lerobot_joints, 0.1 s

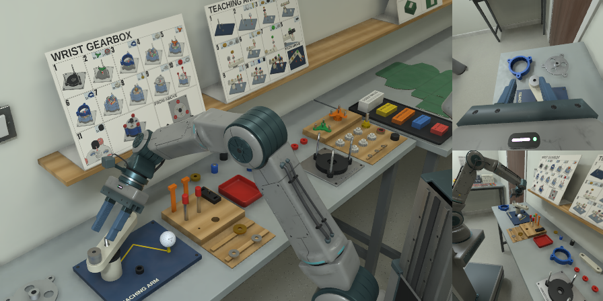R joints 43 29 -11 94 59 73 -110, 524 -313 195, 60 46 -65, 54 -84 -10, 47. Torso joints 431. Base. Camera 473 632 989, -21 -82 -54, -97 25 0
{"j1.pos": 43.4, "j2.pos": 29.1, "j3.pos": -11.3, "j4.pos": 93.5, "j5.pos": 58.7, "j6.pos": 72.8, "j7.pos": -110.0, "grip.pos": 43, "t1.pos": 430.8, "forward.pos": 0.0, "left.pos": 0.0, "turn_left.pos": 0.0}

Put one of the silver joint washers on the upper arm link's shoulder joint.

{"j1.pos": 42.1, "j2.pos": 23.3, "j3.pos": -15.7, "j4.pos": 103.2, "j5.pos": 56.0, "j6.pos": 65.5, "j7.pos": -101.0, "grip.pos": 43, "t1.pos": 430.7, "forward.pos": 0.0, "left.pos": 0.0, "turn_left.pos": 0.0}
